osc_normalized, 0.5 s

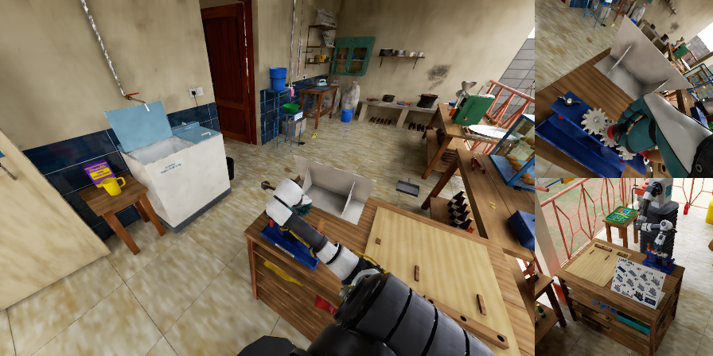R 379 -481 992, -3 0 -100, 29 -96 -1, 13, tips 15 31 125, 20 59 125, 4 59 126, -12 53 122, -28 55 109. Base. Head -40 36. Camera 59 -62 1547, 62 -52 -59, -64 -76 0

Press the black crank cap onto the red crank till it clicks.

[-0.003, 0.001, -0.076, 0.000, 0.000, 0.000, 1.00, 0.000, -0.010, 0.002, 0.003, 0.011, 0.004, 0.002, 0.007, 0.002, 0.000, 0.000, 0.000, 0.000, 0.000, 0.000, 0.000, 0.000, 0.000, 0.000, 0.000]
